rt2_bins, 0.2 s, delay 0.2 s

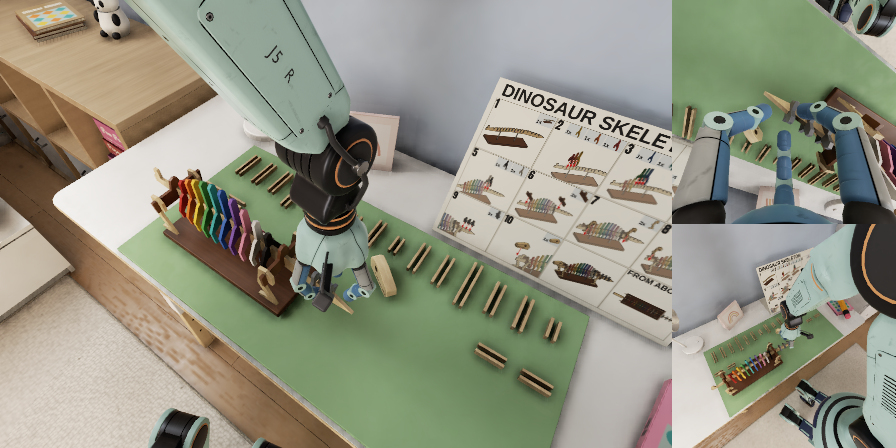R 333 -172 120, -1 -4 -100, 32 95 -4, 34, tips 0 -25 146, 22 13 147, -22 13 147. Base. Camera 69 -253 600, 60 18 -78, 29 -96 0

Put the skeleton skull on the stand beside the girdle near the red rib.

0 144 121 127 129 129 160 195 128 128 128 128 128 128 128 128 128 128 128 128
